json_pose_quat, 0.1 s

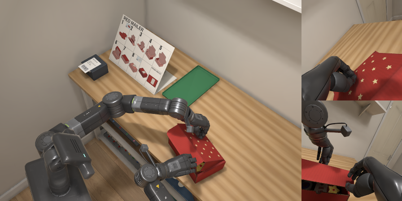R 523 -69 984, 55 17 -82, 82 -28 49, 14, tips 15 32 125, 21 61 125, 4 61 125, -12 62 122, -27 64 109. L 666 27 931, -4 -14 -99, -96 27 0, 0, tips 14 -48 122, 21 -53 126, 5 -50 124, -13 -51 122, -28 -53 109. Base. Camera 148 -468 2045, 30 55 -78, 88 -48 -1
{"right": {"position": [0.523, -0.069, 0.984], "rotation": [0.110, 0.749, 0.590, 0.280], "gripper": 0.014, "thumb": [0.015, 0.032, 0.125], "index": [0.021, 0.061, 0.125], "middle": [0.004, 0.061, 0.125], "ring": [-0.012, 0.062, 0.122], "little": [-0.027, 0.064, 0.109]}, "left": {"position": [0.666, 0.027, 0.931], "rotation": [0.055, 0.604, -0.794, 0.043], "gripper": 0.000, "thumb": [0.014, -0.048, 0.122], "index": [0.021, -0.053, 0.126], "middle": [0.005, -0.050, 0.124], "ring": [-0.013, -0.051, 0.122], "little": [-0.028, -0.053, 0.109]}, "base": [0.000, 0.000, 0.000]}

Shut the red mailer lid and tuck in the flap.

{"right": {"position": [0.524, -0.049, 0.983], "rotation": [0.150, 0.718, 0.631, 0.254], "ring": [-0.012, 0.062, 0.121]}, "left": {"position": [0.665, 0.027, 0.928], "rotation": [0.055, 0.604, -0.794, 0.042], "thumb": [0.019, -0.073, 0.108], "index": [0.019, -0.033, 0.117], "middle": [0.005, -0.042, 0.120], "ring": [-0.013, -0.052, 0.122], "little": [-0.027, -0.054, 0.109]}}
